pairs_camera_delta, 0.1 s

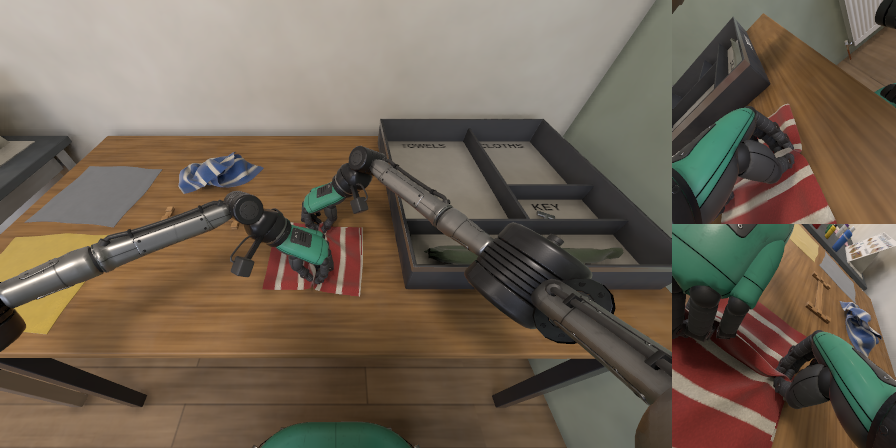R -39 13 682, 0 67 75, -100 -2 2, 0, tips 16 41 122, 21 56 125, 4 56 124, -13 53 122, -28 55 109. L -49 114 582, 1 67 74, -100 -1 3, 0, tips 16 -41 123, 21 -57 126, 4 -55 125, -12 -50 121, -27 -52 109. Base. Head 0 43. Camera 535, 0 -67 -74

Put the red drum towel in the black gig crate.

R: position x=+0 y=-3 z=-3 grip=-1 thumb thumb_x=+1 thumb_y=+15 thumb_z=-6 index index_x=-1 index_y=-10 index_z=-4 middle middle_x=+0 middle_y=-3 middle_z=-2 ring ring_x=+0 ring_y=+0 ring_z=+0 little little_x=+0 little_y=-1 little_z=+0 | L: position x=+0 y=-1 z=-1 thumb thumb_x=+2 thumb_y=-17 thumb_z=-7 index index_x=-1 index_y=+13 index_z=-5 middle middle_x=+0 middle_y=+6 middle_z=-2 ring ring_x=+0 ring_y=+0 ring_z=+0 little little_x=+0 little_y=-1 little_z=+0 | base forward=+0 left=+0 turn_left=+0.0
